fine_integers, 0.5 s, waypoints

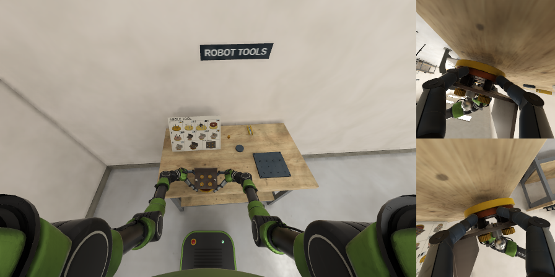R 492 -50 57, -7 83 -56, -99 -1 11, 61, tips 0 -22 145, 12 27 143, -12 85 142. L 497 82 56, -9 -82 -57, 99 -2 -12, 71, tips 0 27 146, 12 -38 149, -12 -84 141. Base. Head 0 52. Camera 113 0 1023, 62 0 -79, 0 -100 0
49165,-4988,5729,-16156,17071,9771,6083,0,-2217,14523,1151,2676,14319,-1152,8475,14177,49674,8155,5575,16436,17124,-9858,7109,0,2719,14646,1152,-3763,14914,-1152,-8436,14134,0,0,0,8,9009

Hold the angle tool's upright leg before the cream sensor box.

49328,-4381,5836,-16173,17327,9478,7859,0,-3677,14800,1152,3348,14668,-1151,8405,14122,49610,7530,5894,16403,17275,-9825,5131,0,2093,14574,1152,-2743,14284,-1152,-8421,14140,17,2,0,-6,9005
